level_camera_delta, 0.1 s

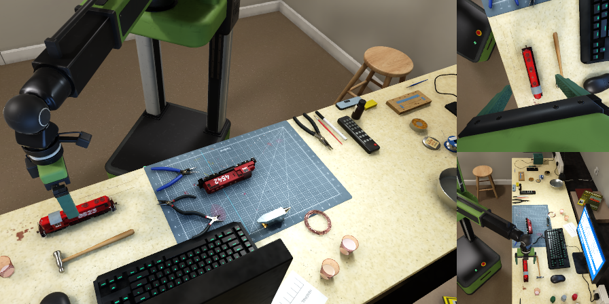R -338 710 468, 0 100 0, 46 0 -89, 109. Camera 829, 5 75 66, 100 -7 0

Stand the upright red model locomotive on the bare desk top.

R500473500500500500500
